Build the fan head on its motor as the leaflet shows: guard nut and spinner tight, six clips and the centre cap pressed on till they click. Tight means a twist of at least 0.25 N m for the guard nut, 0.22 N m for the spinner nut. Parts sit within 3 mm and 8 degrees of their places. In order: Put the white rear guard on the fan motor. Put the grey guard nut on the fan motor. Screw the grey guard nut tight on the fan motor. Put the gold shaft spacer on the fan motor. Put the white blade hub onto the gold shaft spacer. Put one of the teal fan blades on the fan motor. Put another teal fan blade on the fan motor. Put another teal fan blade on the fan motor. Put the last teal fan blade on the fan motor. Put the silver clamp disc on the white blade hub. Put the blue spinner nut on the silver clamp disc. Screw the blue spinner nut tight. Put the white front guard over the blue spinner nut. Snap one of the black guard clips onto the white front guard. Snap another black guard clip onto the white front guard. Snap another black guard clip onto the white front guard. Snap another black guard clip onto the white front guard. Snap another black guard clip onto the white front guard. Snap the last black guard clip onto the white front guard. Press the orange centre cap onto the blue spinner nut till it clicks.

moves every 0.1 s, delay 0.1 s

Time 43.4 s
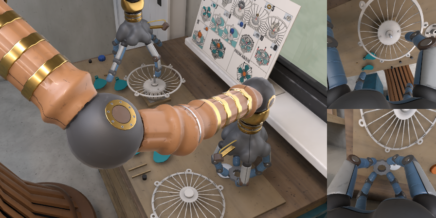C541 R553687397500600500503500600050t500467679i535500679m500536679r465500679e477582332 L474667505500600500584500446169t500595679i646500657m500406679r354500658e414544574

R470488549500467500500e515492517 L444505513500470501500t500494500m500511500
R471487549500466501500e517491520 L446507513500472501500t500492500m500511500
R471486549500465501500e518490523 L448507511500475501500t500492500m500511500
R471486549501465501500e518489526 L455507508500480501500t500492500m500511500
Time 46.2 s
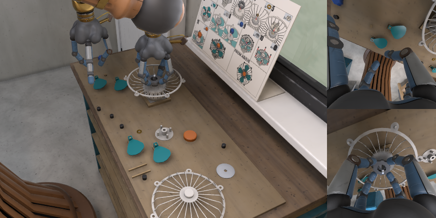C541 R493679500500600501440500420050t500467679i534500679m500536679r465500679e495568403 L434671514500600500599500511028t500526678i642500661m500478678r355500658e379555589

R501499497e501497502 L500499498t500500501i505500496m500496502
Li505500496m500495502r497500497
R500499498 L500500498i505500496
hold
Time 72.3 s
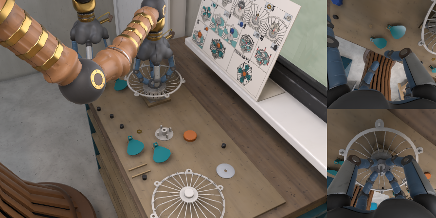C541 R493681499500600500514500401040t500470677i531499677m501530677r469501677e452613403 L435671514500600500599500511030t500525679i646500657m500475679r354500657e379555589

R499500499500498500500t500488502i511500502m499511502r489498502
R499500499500488500500i512500502m500512502r488498502
R499500499500477500500i507500501
R500499498501465500500m500503500r497500500
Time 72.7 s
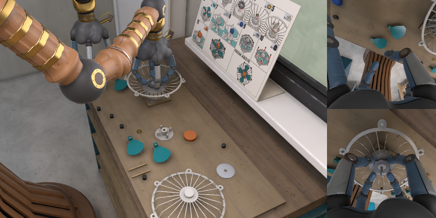C541 R493681499500600500522500402060t500459679i539500679m500539679r461500679e452613403 L435671514500600500599500511030t500525679i646500657m500475679r354500657e379555589

R500498498501456500500e516491495
R500498499500452500500
R500500499500451500500
R499501499500452500500e518489497
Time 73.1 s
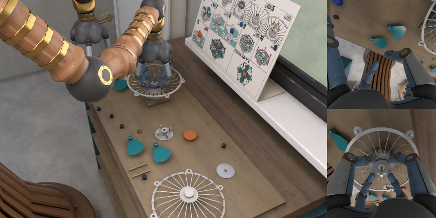C541 R493681499500600500568500427065t500458679i542500679m500543679r458500679e457610401 L435671514500600500599500511030t500525679i646500657m500475679r354500657e379555589

R499501499500455500500
R500500498500464501500
R500500498500474501500
R500500498501487501500
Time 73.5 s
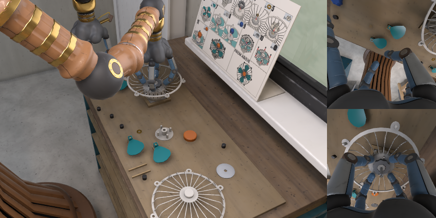C541 R493682499500600499600500494065t500458679i542500679m500542679r458500679e463607399 L435671514500600500599500511030t500525679i646500657m500475679r354500657e379555589

hold
R499499499500500500500
hold
Rt500503500i497500500m500498500r503500500
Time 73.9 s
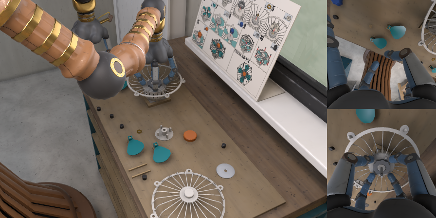C541 R493682499500600500600500506065t500458679i542500679m500542679r458500679e464606399 L435671514500600500599500511030t500525679i646500657m500475679r354500657e379555589

R500500499t500509500i492500500m500492500r508500500
Rt500512500i488500500m500489500r512500500
Rt500507500i489500500m500488500r511500500
Rt500500499i498500500m500501500r500500499
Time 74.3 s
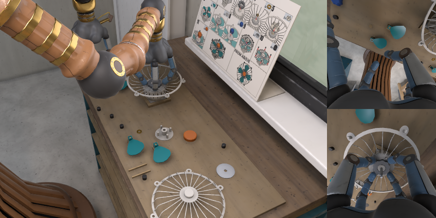C541 R493682499500600500600500506053t500465679i536500679m500537679r463500679e464606399 L435671514500600500599500511030t500525679i646500657m500475679r354500657e379555589

Rt500509496i490500495m500489495r511500495
R499501498500501500500t500517492i479500489m500478489r522500489
R499500498500508500500t500522489i471500484m500470484r531500484e501499502
R500499498500515500500
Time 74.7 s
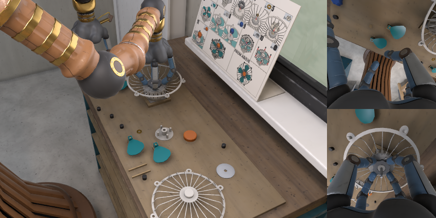C541 R493682499500600500600500506050t500466679i534500679m500536679r465500679e464606399 L435671514500600500599500511030t500525679i646500657m500475679r354500657e379555589

R500499499500519500500t500520490r528499485
R500499499500521500500m498472485
R500499499500521499500i472502485m497472486r528498486
R499499499500521499500
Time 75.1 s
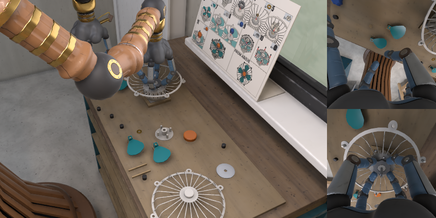C541 R493682499499600500599501483048t500467678i534499679m502535678r466501678e462608399 L435671514500600500599500511030t500525679i646500657m500475679r354500657e379555589

R499499498500520500500e496502503
R500499498500517500500i471504485m494472486r527495486
R500500499500510499500i471506485m492472486r526493487
Ri471508485m490472486r526491487
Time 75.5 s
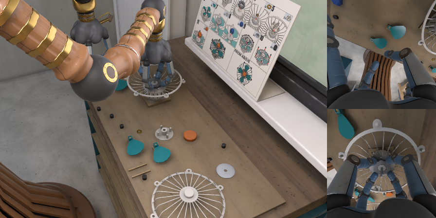C541 R493682499499600500588501453047t500468678i534496679m505535678r467504678e459609400 L435671514500600500599500511030t500525679i646500657m500475679r354500657e379555589

hold
R500500499500502500500i471509484r526490486
hold
Rt500512495i481507491m493481492r517493492
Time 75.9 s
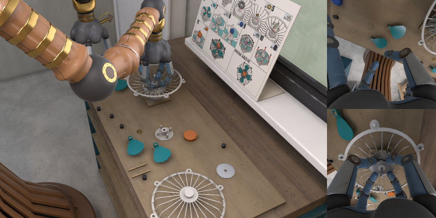C541 R493682499499600500587500451045t500469678i533497678m503534678r468502678e459609400 L435671514500600500599500511030t500525679i646500657m500475679r354500657e379555589

R498503498t500499501i498500500m501498500r504502499
Rt500494502i505498502m504505502r497504501
Rt500493502i506498502m503506502r496504501
R499503498t500492502i507498502m503507501r495504501
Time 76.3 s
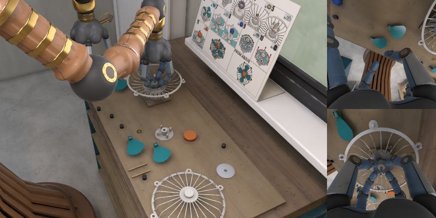C541 R493681499500600500586500450038t500472676i530498677m502530677r469501677e459609400 L435671514500600500599500511030t500525679i646500657m500475679r354500657e379555589

Rt500492502i507499502m501506501r495502501
R498502499t500488503i509500501m500507501r493500501
R498496499t500483504i509502501m498507501r492498501
R499488499t500486502i506502500m497506500
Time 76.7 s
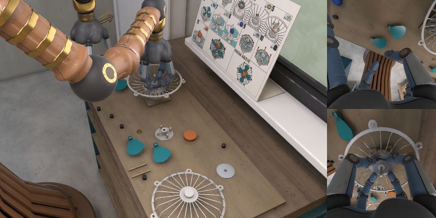C541 R493682499499600500586501449056t500463678i539497679m504539678r462503678e459610400 L435671514500600500599500511030t500525679i646500657m500475679r354500657e379555589

R499477499t500495500i503502500m497504500r496498500
R498472499t500501500r498498500
R499473499i501501500e509493501
R500479498e509493501
